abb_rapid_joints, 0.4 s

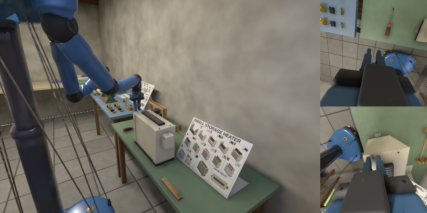R joints -41 37 57 0 -94 -49, 511 157 282, 0 0 -100, 100 1 0, 17. L joints 34 0 120 0 -103 -36, 407 439 336, 24 17 -96, 0 -99 -17, 17. Torso joints 843. Base. Camera 51 -956 708, 48 81 -32, 86 -51 0
T_ROB_R: MoveAbsJ [-40.9,37.3,56.9,-0.1,-94.0,-49.4], vmax, fine, tool0;
T_ROB_R: g_MoveTo 16.9;
T_ROB_L: MoveAbsJ [34.4,-0.1,120.2,0.0,-103.0,-35.5], vmax, fine, tool0;
T_ROB_L: g_MoveTo 16.9;
Set_torso [843.2];
Set_base [0.0,0.0,0.0];

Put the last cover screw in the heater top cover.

T_ROB_R: MoveAbsJ [-33.0,35.0,64.7,-0.1,-99.6,-57.3], vmax, fine, tool0;
T_ROB_L: MoveAbsJ [34.3,-0.1,120.2,0.0,-103.0,-35.5], vmax, fine, tool0;
Set_base [-0.1,0.1,0.0];
